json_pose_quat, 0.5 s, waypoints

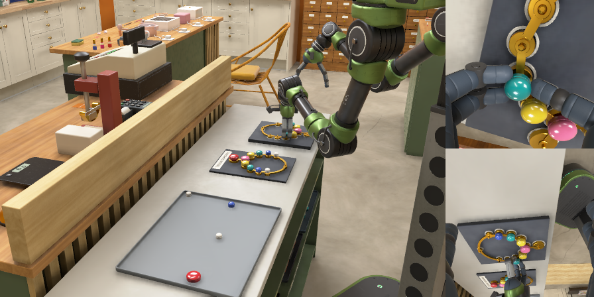R 700 -231 992, -14 22 -97, -84 -54 0, 126, tips 0 -75 146, 12 74 147, -12 74 147. L 562 50 847, -6 6 -100, 74 -67 -8, 15, tips 0 17 129, 12 -15 130, -12 -15 130. Base. Camera -712 1380 1608, 72 -57 -41, -62 -79 0
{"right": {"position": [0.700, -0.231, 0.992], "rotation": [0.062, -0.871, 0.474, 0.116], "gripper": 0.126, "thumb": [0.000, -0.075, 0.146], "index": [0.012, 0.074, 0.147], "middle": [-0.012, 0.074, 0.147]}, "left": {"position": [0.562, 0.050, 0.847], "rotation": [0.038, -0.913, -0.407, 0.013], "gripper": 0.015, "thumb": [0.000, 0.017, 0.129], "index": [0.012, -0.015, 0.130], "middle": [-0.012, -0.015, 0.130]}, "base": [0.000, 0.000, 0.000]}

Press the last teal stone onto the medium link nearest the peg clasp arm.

{"right": {"position": [0.700, -0.230, 0.992]}, "left": {"position": [0.563, 0.050, 0.844], "rotation": [0.038, -0.912, -0.409, 0.013], "gripper": 0.001, "thumb": [0.000, 0.015, 0.128], "index": [0.012, -0.012, 0.129], "middle": [-0.012, -0.013, 0.129]}}
